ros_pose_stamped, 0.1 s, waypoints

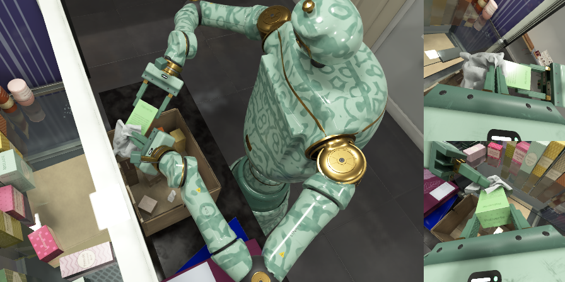R 476 -79 427, 58 57 -59, 80 -53 27, 60. L 520 6 418, 49 -78 -40, -58 -63 52, 3. Base. Camera 487 458 1171, -20 -47 -86, -97 21 11
right_pose: {position: {x: 0.4758, y: -0.0794, z: 0.4269}, orientation: {x: -0.753, y: -0.476, z: -0.444, w: 0.098}}
right_gripper: {position: 0.0603}
left_pose: {position: {x: 0.5196, y: 0.0064, z: 0.4178}, orientation: {x: 0.819, y: -0.167, z: 0.380, w: 0.397}}
left_gripper: {position: 0.0026}
base: {forward: 0.0000, left: 0.0000, turn_left: 0.000}

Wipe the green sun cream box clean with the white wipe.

right_pose: {position: {x: 0.4751, y: -0.0802, z: 0.4285}, orientation: {x: -0.746, y: -0.483, z: -0.448, w: 0.098}}
right_gripper: {position: 0.0500}
left_pose: {position: {x: 0.5208, y: 0.0017, z: 0.4181}, orientation: {x: 0.818, y: -0.168, z: 0.375, w: 0.402}}
left_gripper: {position: 0.0053}
base: {forward: -0.0004, left: 0.0002, turn_left: 0.000}
